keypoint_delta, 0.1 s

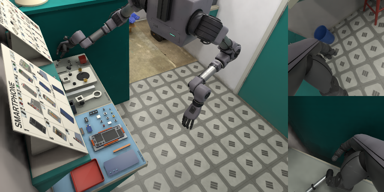R -589 950 1274, -44 74 -50, -65 12 75, 22, tips 15 21 124, 23 73 126, 5 43 74, -11 40 66, -27 37 59. L 348 1031 777, 31 94 15, 73 -34 59, 96, tips 15 12 123, 26 -105 124, 5 -106 125, -16 -106 122, -40 -102 103. Base. Camera 1857, 4 73 68, 100 -5 0

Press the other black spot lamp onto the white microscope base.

R500500500496501505502499498t500500500i500500500m500501499r500500500l500500500 L500500500499500501499500501 B500500500
